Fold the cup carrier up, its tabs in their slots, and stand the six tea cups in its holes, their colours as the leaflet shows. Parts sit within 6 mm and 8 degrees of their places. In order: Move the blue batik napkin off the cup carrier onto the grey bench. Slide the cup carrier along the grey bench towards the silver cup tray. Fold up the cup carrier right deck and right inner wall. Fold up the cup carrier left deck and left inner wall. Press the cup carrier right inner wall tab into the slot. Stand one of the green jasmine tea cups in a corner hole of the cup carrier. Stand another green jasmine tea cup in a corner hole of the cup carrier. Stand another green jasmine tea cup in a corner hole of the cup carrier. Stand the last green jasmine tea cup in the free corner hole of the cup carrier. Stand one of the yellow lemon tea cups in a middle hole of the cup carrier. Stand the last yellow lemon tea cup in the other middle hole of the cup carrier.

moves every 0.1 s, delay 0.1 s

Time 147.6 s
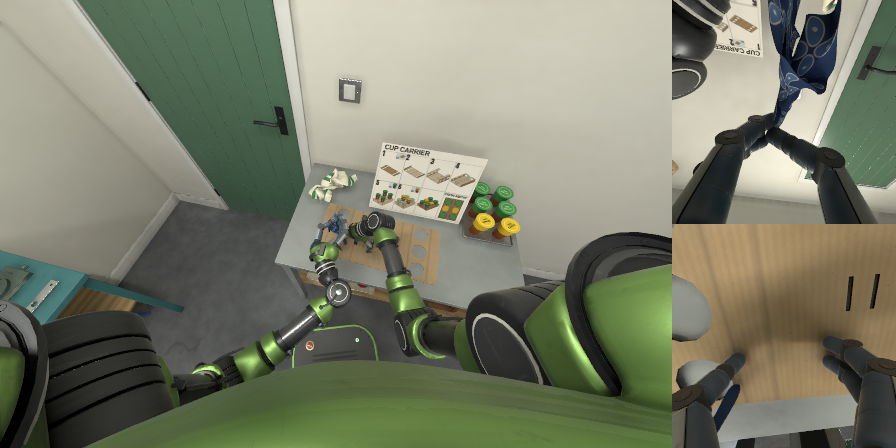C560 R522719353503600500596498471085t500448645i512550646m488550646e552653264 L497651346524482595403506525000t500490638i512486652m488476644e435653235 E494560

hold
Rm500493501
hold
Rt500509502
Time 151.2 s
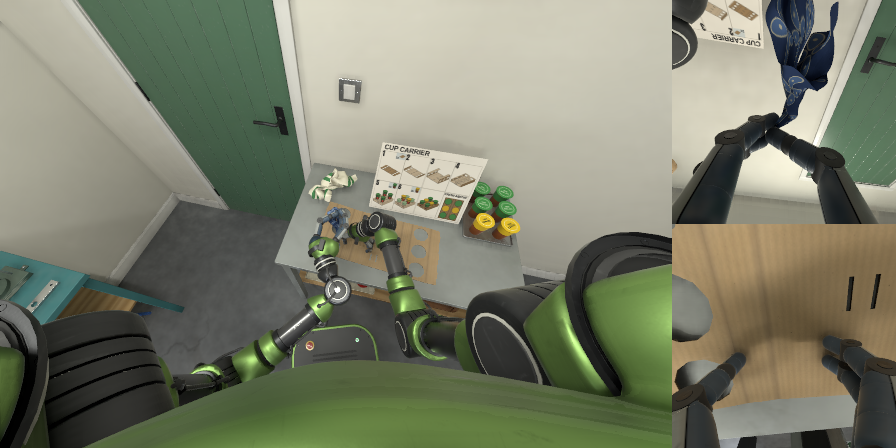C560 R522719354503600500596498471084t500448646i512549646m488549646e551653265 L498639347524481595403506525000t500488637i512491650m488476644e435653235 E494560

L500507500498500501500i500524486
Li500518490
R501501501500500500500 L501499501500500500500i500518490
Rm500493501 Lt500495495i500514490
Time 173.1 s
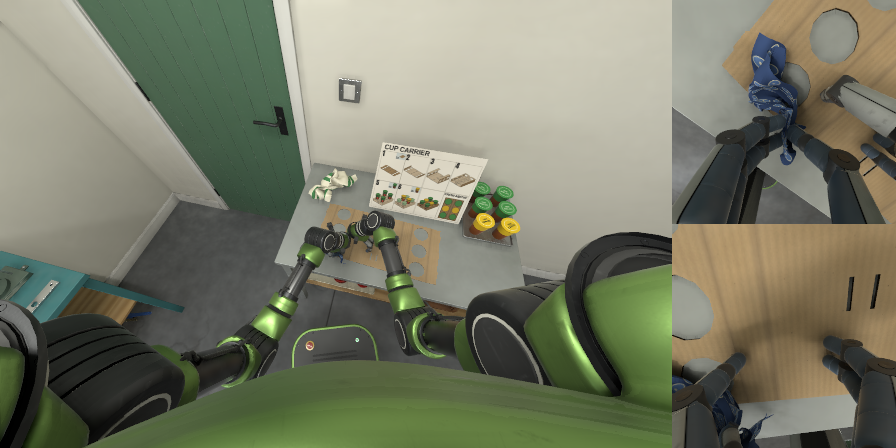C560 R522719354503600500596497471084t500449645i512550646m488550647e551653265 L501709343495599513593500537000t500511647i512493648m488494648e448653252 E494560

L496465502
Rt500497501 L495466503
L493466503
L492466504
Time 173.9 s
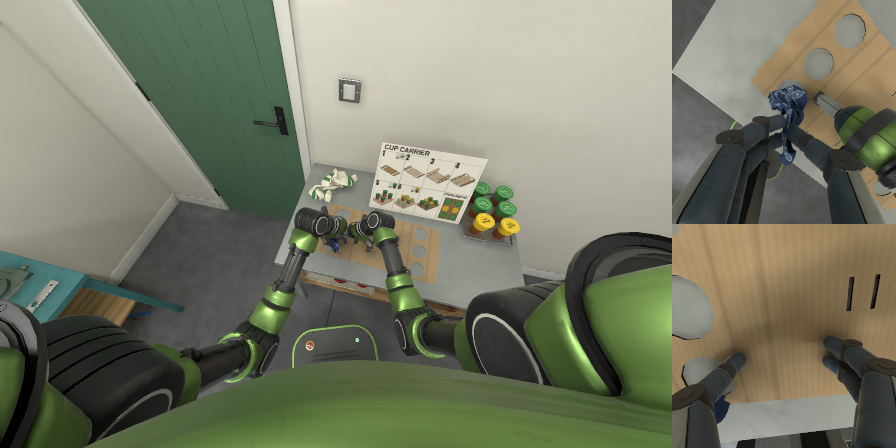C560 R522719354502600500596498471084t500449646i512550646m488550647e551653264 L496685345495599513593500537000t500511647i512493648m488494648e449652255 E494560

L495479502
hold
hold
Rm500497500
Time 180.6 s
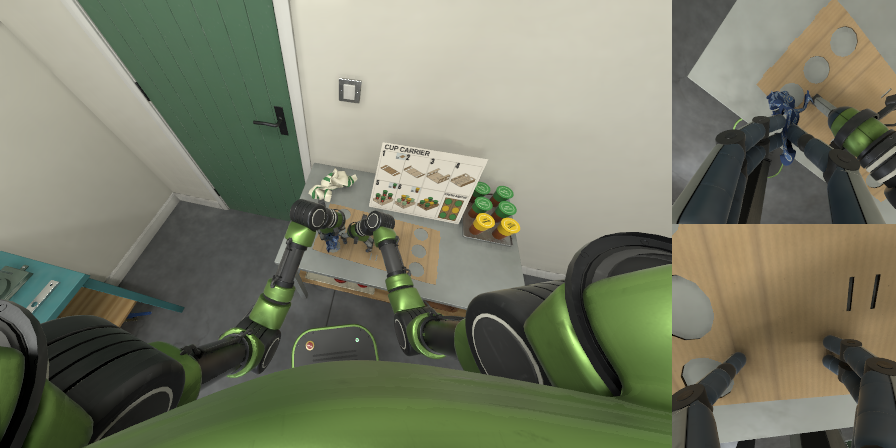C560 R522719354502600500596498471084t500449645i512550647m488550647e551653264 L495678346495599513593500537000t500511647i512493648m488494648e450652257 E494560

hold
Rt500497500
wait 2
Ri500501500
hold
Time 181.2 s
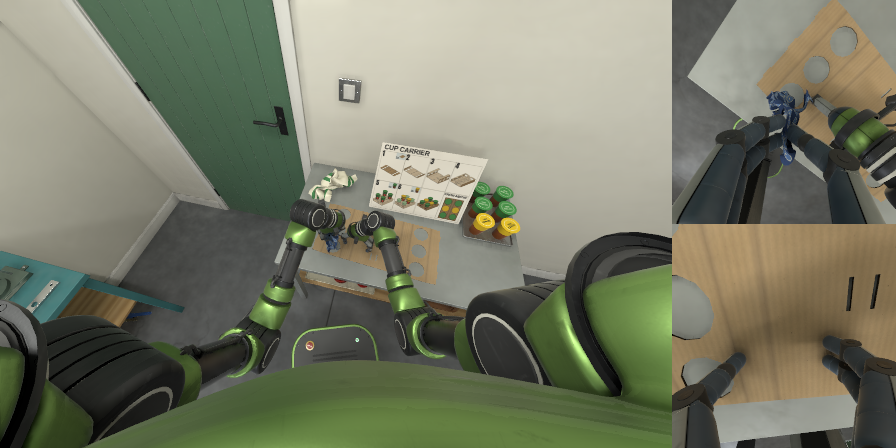C560 R522719354502600500596498471084t500449646i512550647m488550647e551653264 L495678346495599513593500537000t500511647i512493648m488494648e450652257 E494560

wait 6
R509506492 L497500506500504500500
R519506486500499500500 L495501512500508500500
R527506480500498500500 L493502517500511500500
R531506477t500502500m500503501 L493502519500512500500
R533506476500498500500t500504500m500504501 L493502519500512500500
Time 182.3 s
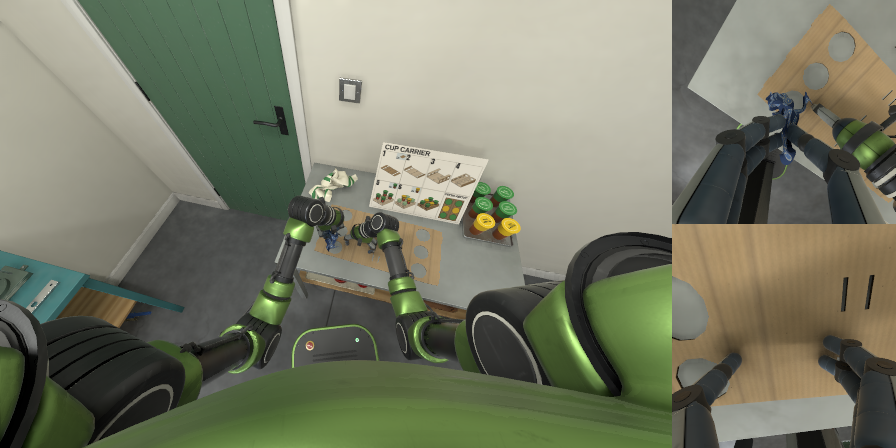C560 R528719350503600501596498472087t500444645i512550647m488545646e553653259 L493679350496599513596500528000t500511647i512493648m488494648e451651261 E494560

R533506476t500505500m500505501 L493501520500512500500
R533507476499498500500t500506500m500506501 L492502519500513500500
R532507476t500506501 L492502519501513500500
R533507477500498500500t500506501m500505501 L492502519501513500500
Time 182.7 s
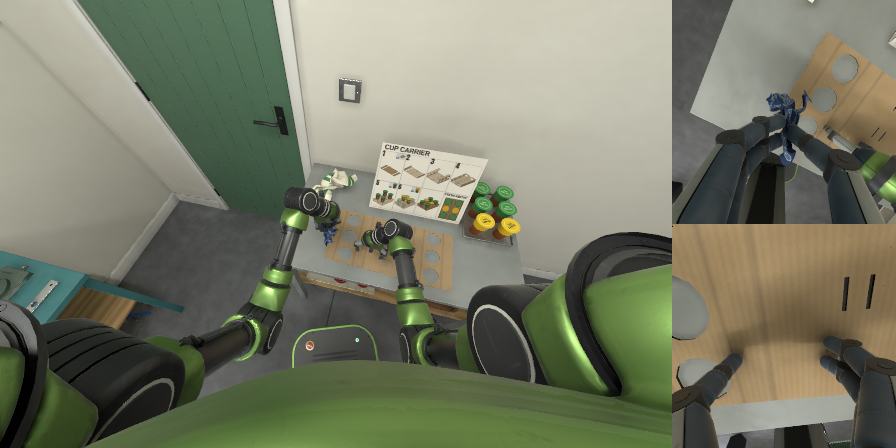C560 R538719344503600500596497474087t500446645i512550647m488548646e553653252 L491680357498599514599500513000t500511647i512493648m488494648e451649268 E494560

R533507476500498500500t500506501i500499500 L493502519500512500500
R532507476500498500500t500506501 L493501519500512500500
R530507478 L493502518500511500500
R521507483t500506501 L495501512500508500500
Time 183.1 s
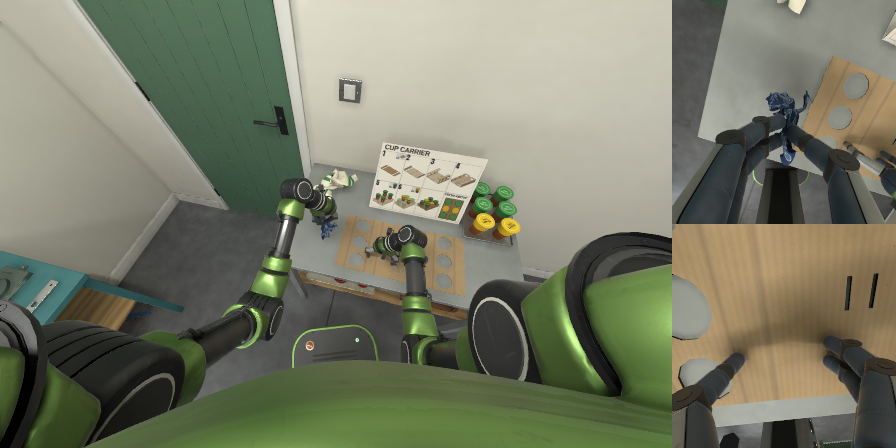C560 R549719337503600501597497476086t500447645i512550647m488551647e552653247 L488681364500599514600500499000t500511647i512493648m488494648e451647275 E494560

R512507489499499500500 L498500506
Rt500507500
hold
Rt500508500
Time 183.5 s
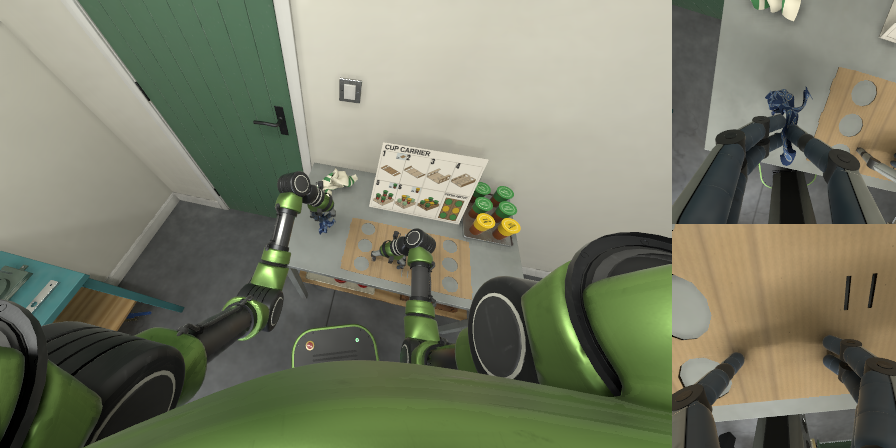C560 R553719335503600501597497476086t500447645i512550647m488551647e552653246 L487681366501599514600500493000t500511647i512493648m488494648e451646277 E494560

hold
Rt500508501m500501500
hold
Rm500500501 L502499499
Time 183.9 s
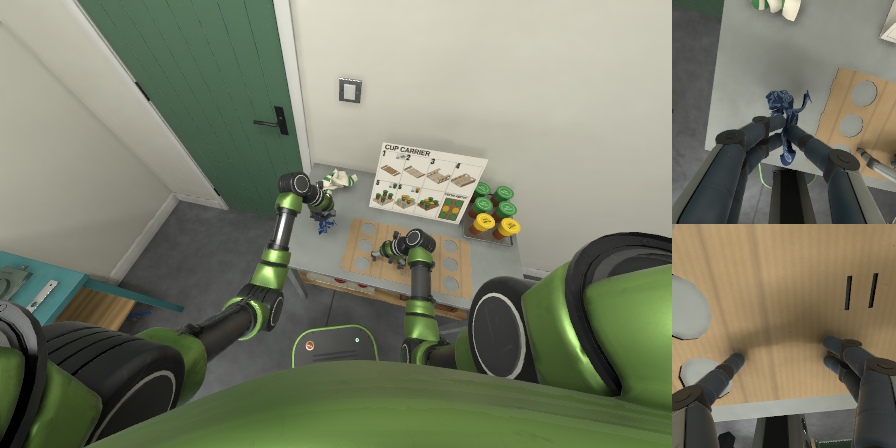C560 R553719335503600500597497476086t500448645i512550647m488551647e552653246 L487681366501599514600500493000t500511647i512493648m488494648e451646277 E494560

Rt500509501m500500501
hold
Rm500499501
Rt500510501 L501500499
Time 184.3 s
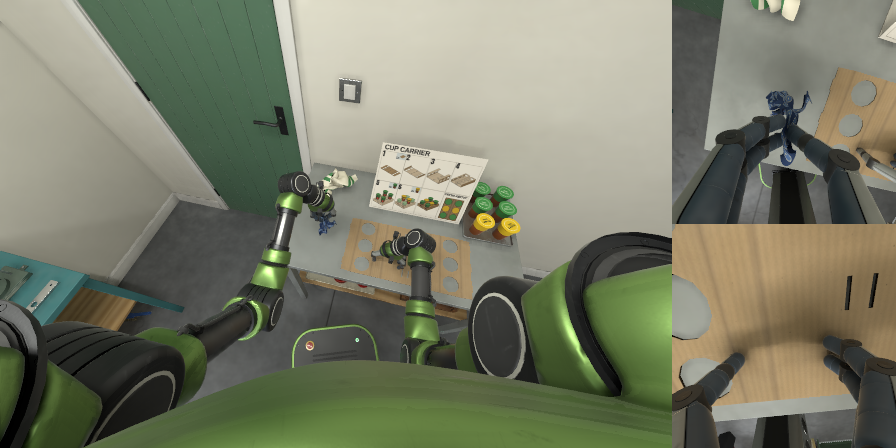C560 R553719335503600501597497476086t500448645i512550647m488551647e552653246 L487681366501599514600500493000t500511647i512493648m488494648e451646277 E494560

hold
hold
Rm500498500
Rt500510501
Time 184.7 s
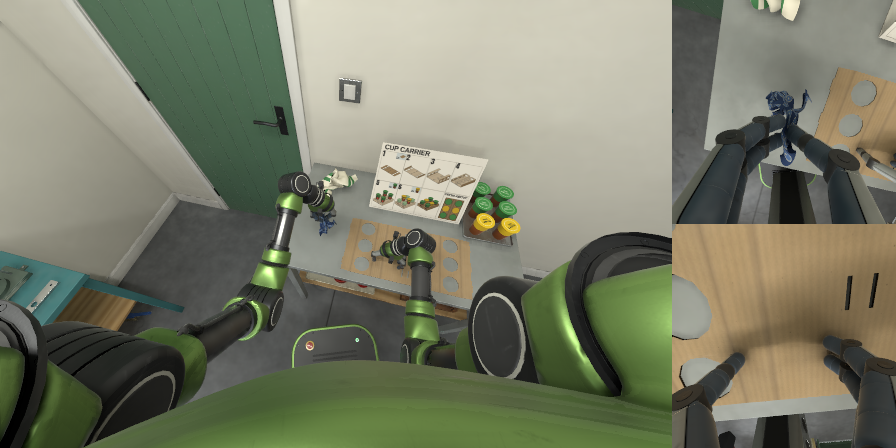C560 R553719335503600501597497476086t500448645i512550647m488552647e552653246 L487681366501599514600500493000t500511647i512493648m488494648e451646277 E494560

Rt500511501m500497500
hold
Rm500497501
Rm500496501
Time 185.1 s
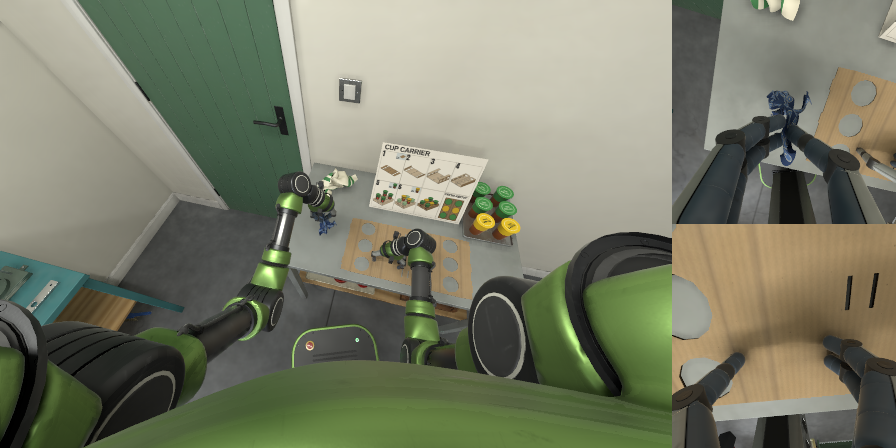C560 R553719335502600501597498476086t500448646i512550646m488552646e552653246 L487681366501599514600500493000t500511647i512493648m488494648e451646277 E494560

hold
Rt500512500
Rm500495501
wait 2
Rm500494501
Rt500512501
Rt500513501
Rm500493501
hold
Rm500492501
hold
Rt500514500
hold
Rm500491501
hold
Rm500490501
hold
Rt500515500
Rm500489501
Ri500499501
hold
Ri500498501m500488501
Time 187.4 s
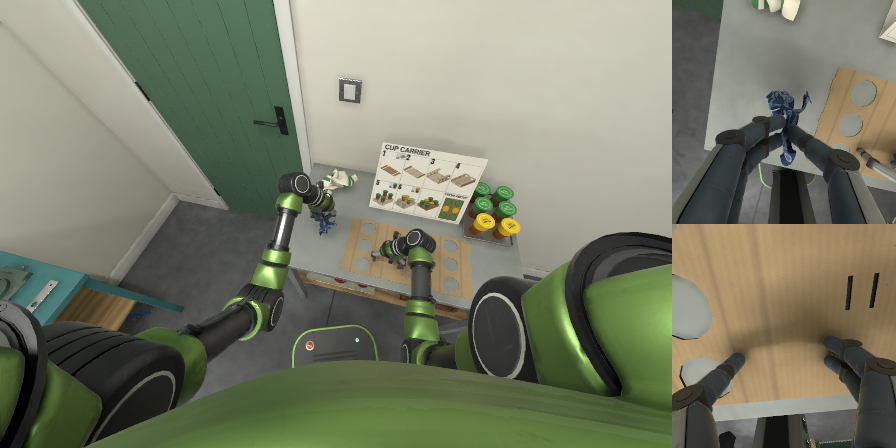C560 R553719335503600501597497477085t500448645i512550647m488550647e552653246 L487681366501599514600500493000t500511647i512493648m488494648e452646277 E494560

hold
Rt500515500i500498500
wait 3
Rt500516501i500498500 L501513499
L500528499
L499539497
Rt500516500 L499541496
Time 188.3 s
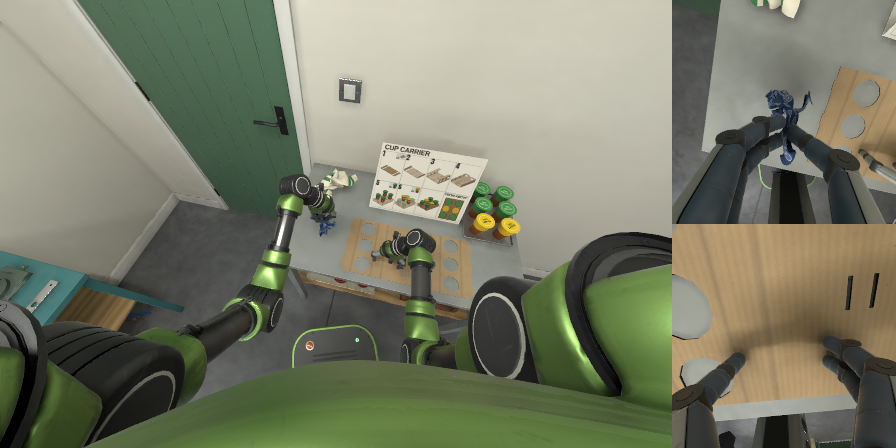C560 R553719335503600501597497477084t500448646i512550647m488550647e552653246 L487685366501599514600500493000t500511647i512493648m488494648e451646276 E494560

L498540494
L498537492
L497535490
Ri500499500 L497534488
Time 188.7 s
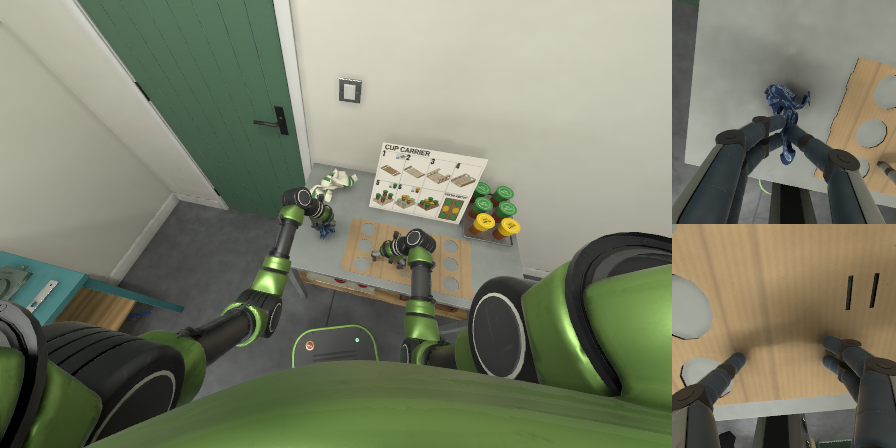C560 R553719335503600501597498477084t500449646i512549647m488550647e552653246 L487700364501599514600500493000t500511647i512493648m488494648e450648272 E494560

L497532488
L497529487
Rt500516500 L497527487
Rm500489500 L497524488
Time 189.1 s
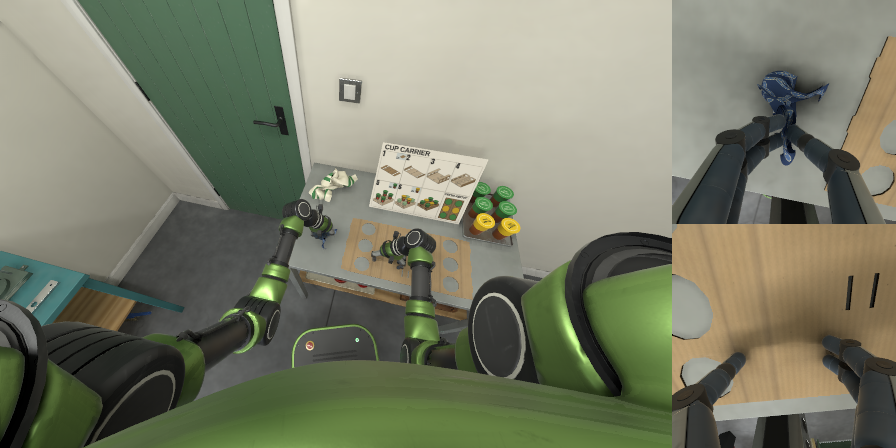C560 R553719335503600501597498477084t500449646i512549647m488550647e552653246 L485710360501599514600500493000t500511647i512493648m488494648e450649269 E494560

L499516491
Rt500517499i500500499 L500508495
hold
hold
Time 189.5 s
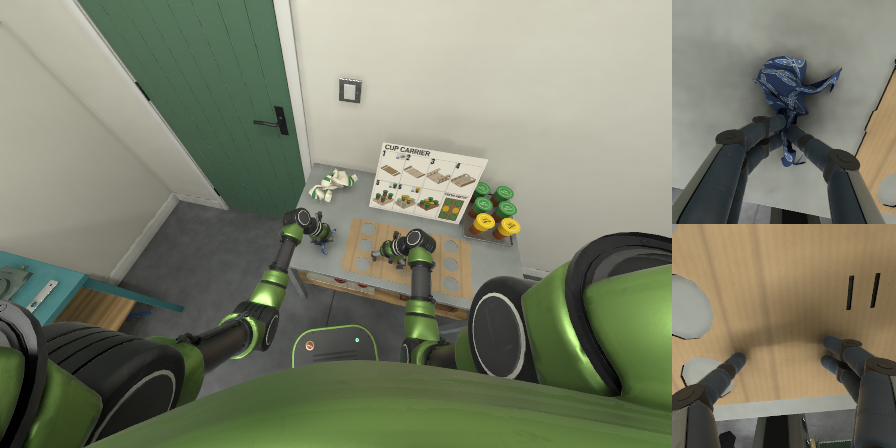C560 R553719335503600501597498477082t500449646i512550646m488548646e552653246 L485717357501599514600500493000t500511647i512493648m488494648e449650267 E494560

Rt500515500i500501501m500491501
Ri500501501
Rt500514500m500491501
hold
Rt500513500m500492501
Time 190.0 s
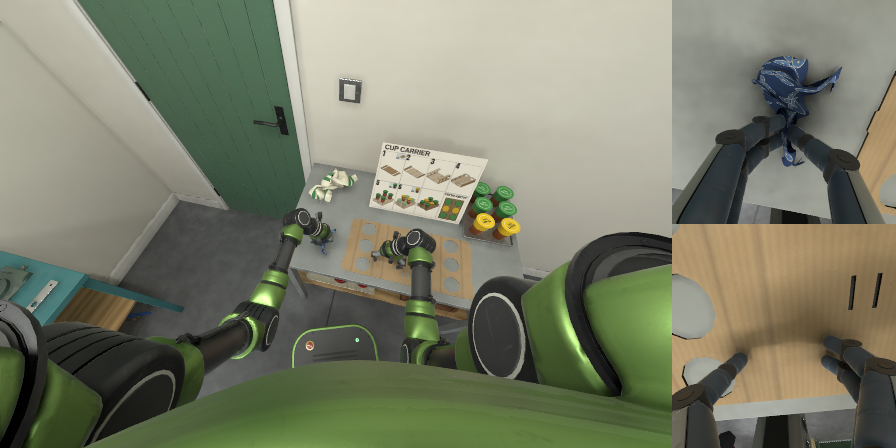C560 R553719335503600501597497477082t500451645i512550647m488549646e552653246 L485717357501599514600500493000t500511647i512493648m488494648e449650267 E494560

hold
hold
Rt500512501m500493501 Lt500491495i500507496m500507496
Lt500508499i500490500m500489500
Lt500526500i500474500m500471500
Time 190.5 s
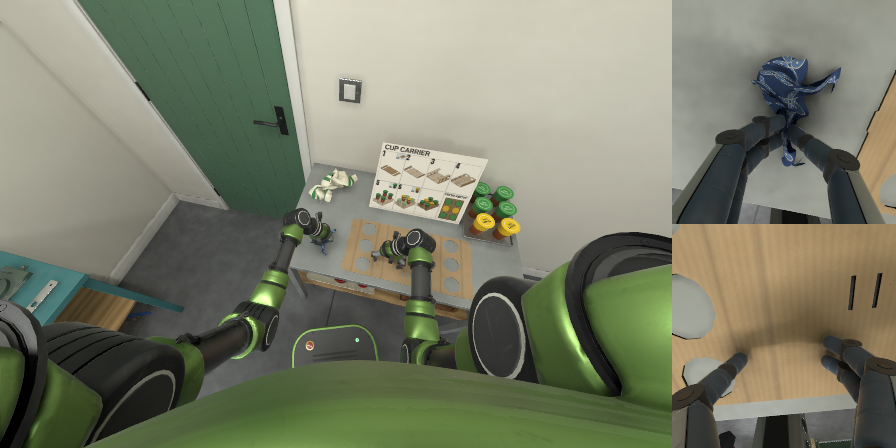C560 R553719335503600500597497477082t500451645i512550647m488549646e552653246 L485717357501599514600500493000t500510646i512493648m488494648e449650267 E494560

Rt500511501m500494502 Lt500528501i500467500m500465500
Lt500526499i500472499
Rm500495501 Lt500514499m500485499
Rt500510500 Lm500493499
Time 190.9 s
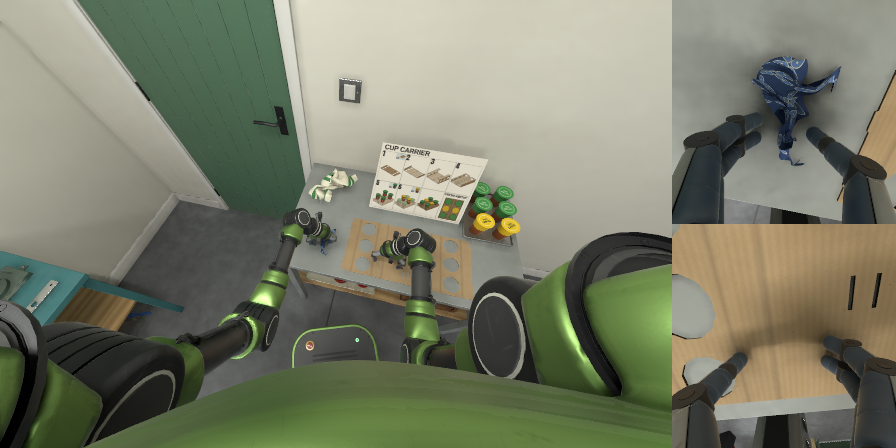C560 R553719335503600500597497477082t500451646i512550647m488548647e552653246 L485717357501599514600500493061t500539646i512462647m488462647e449650267 E494560

hold
Rm500496501
Rt500509500
Rm500497501
hold
Rt500508500
Rm500498501
R503503496m500498500 L500496499
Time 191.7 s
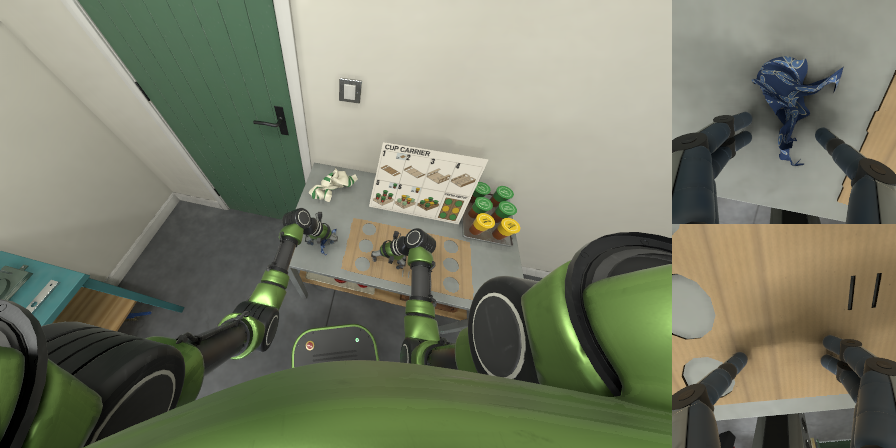C560 R553719335503600500597497477082t500450646i512550647m488548647e552653246 L485717357501599514600500493069t500544646i512457647m488457647e449650267 E494560

R503495496 L500489499
R503487497t500507500m500499500 L500483499
R501479499m500501500 L500479499
R499472502t500499500m500502500 L500475499
